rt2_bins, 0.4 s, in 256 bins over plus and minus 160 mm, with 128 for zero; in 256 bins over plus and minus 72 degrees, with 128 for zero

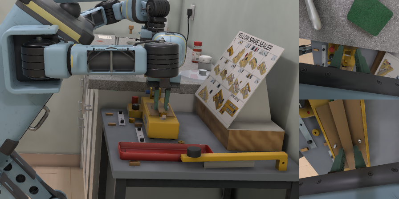R 462 5 79, 0 0 -100, 100 0 0, 22. L 452 259 187, 0 -1 -100, 100 -1 0, 29. Base. Camera 217 -1636 536, 12 96 -25, 99 -10 9

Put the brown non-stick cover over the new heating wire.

0 128 128 125 128 128 128 254 128 128 128 128 128 128 187 128 128 128
